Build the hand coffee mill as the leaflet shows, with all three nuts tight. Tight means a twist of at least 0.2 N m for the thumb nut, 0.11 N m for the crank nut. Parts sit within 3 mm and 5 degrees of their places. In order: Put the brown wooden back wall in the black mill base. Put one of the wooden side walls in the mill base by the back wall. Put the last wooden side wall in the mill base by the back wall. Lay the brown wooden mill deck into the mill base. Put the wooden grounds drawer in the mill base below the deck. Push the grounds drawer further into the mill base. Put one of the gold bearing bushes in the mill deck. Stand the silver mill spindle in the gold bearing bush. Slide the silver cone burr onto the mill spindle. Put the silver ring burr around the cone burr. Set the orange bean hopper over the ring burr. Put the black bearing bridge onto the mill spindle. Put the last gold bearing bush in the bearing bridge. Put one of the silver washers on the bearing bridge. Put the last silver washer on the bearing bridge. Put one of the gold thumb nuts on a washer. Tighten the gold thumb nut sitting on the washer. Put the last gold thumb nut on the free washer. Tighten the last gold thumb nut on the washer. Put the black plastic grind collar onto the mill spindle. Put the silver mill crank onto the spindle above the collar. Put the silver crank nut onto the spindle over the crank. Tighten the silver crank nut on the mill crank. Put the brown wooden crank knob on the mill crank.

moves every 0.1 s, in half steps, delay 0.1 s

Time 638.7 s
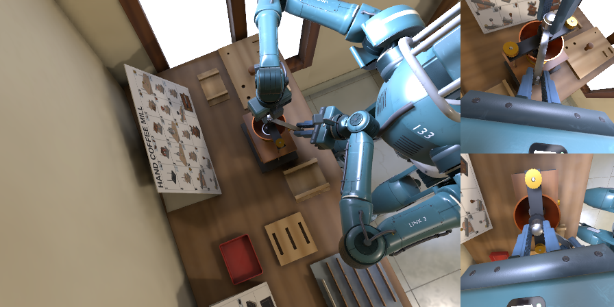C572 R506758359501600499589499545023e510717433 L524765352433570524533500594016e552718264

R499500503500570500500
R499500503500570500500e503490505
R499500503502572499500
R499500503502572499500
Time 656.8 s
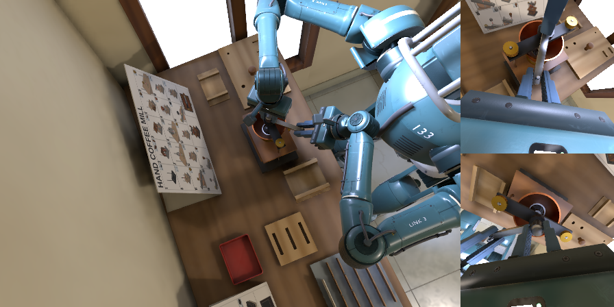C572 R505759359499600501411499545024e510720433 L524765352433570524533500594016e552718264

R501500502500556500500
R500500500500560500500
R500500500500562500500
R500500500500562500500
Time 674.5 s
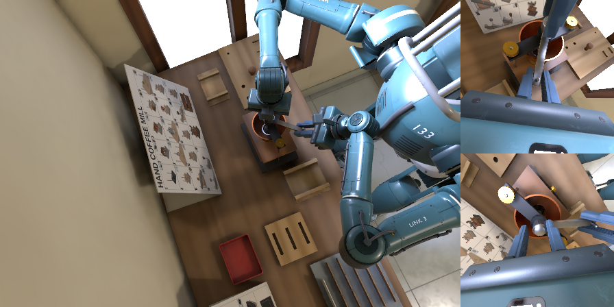C572 R505759359501600499600499491033e510716433 L524765352433570524533500594016e552718264

R500500500500404500500
R499500498500404500500e500502500
R499500498500404500500
R500500500500406500500
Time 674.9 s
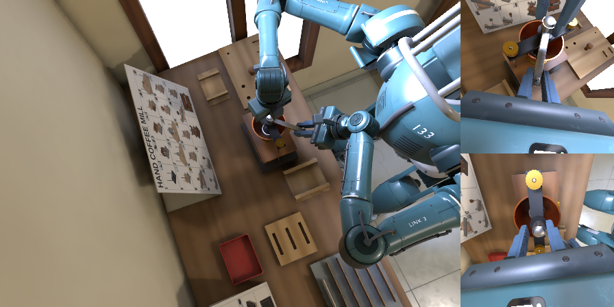C572 R505759359501600500580499560033e510717433 L525765352433570524533500594016e552718264

R502500499500404500500
R502500499500404500500
R500500500500404500500e500500500
R499502503500404500500e501498502
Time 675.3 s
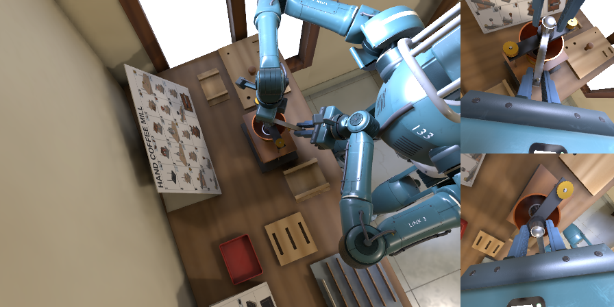C572 R505759359501600501521499598033e510719433 L525765352433570524533500594016e552718264

R501500502500404500500
R500500500500406500500
R500500500500404500500
R500500500500408500500
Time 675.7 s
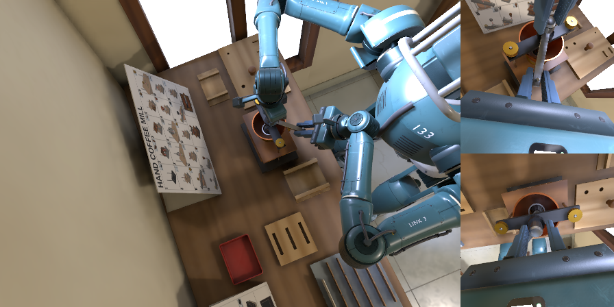C572 R505759360500600501451499587033e510720433 L524765352433570524533500594016e552718264

R500500500500422500500
R499498498500442500500
R499498498500468500500
R500500500
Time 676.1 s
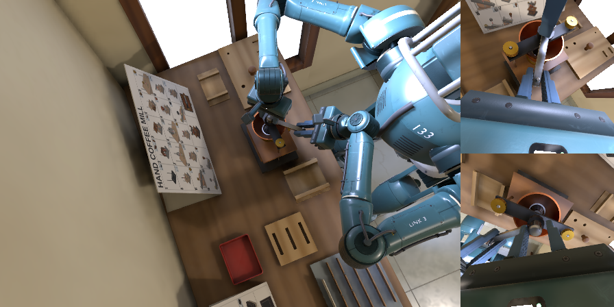C572 R505759359500600501411499546033e510721432 L524765352433570524533500594016e552718264

hold
R500500500501502502495
hold
R500500500500500500500
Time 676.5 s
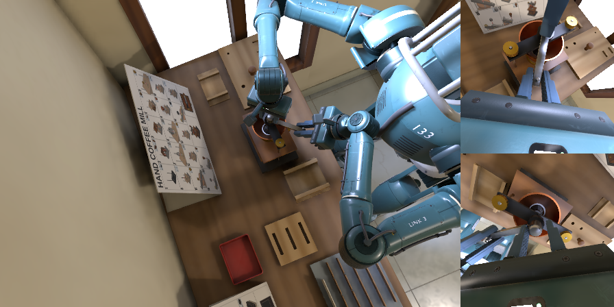C572 R505759359499600501409499542033e510721432 L524765352433570524533500594016e552718264

R500500500500500500495
R500500500500500500500
R500500500500500500495
hold
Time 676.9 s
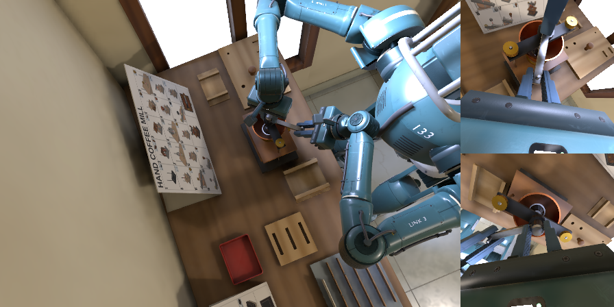C572 R505759359499600501409499542024e510721432 L524765352433570524533500594016e552718264

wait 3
R500500500500506500500
R500500500500514500500
R500500500500522500500
R501500502500528500500e502492503
